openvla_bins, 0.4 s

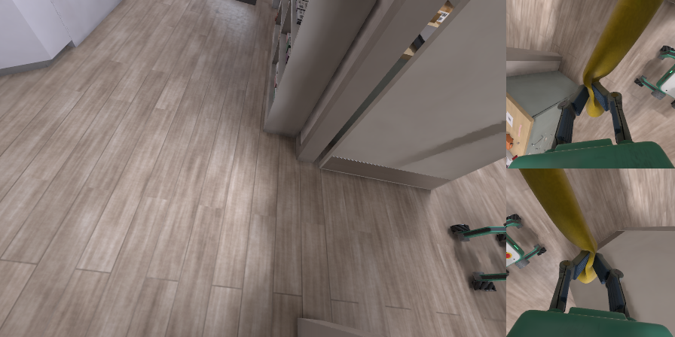R 1561 15 720, -62 35 70, -55 -83 -7, 7. L 1541 191 614, -62 36 70, 67 -22 71, 7. Base. Camera 853, 19 -50 -85

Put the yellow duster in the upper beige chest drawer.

128 127 129 128 128 128 9 128 127 128 128 128 128 9 143 128 128
